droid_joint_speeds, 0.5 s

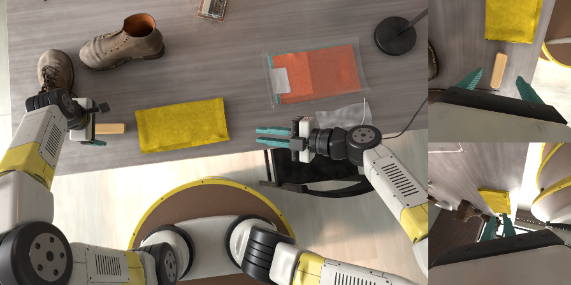R joints 115 26 86 135 27 52 -150, 398 -190 146, 28 78 -56, -90 1 -44, 18. L joints 6 14 -10 117 -7 47 73, 492 284 83, 1 -2 -100, -99 10 -2, 91. Camera 302 -43 942, 11 -1 -99, -13 -99 0

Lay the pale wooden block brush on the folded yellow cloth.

[0.08, -0.02, 0.06, -0.03, 0.00, 0.07, 0.01, 0.84, 0.01, 0.10, -0.02, 0.00, -0.02, -0.08, 0.01, 0.13]
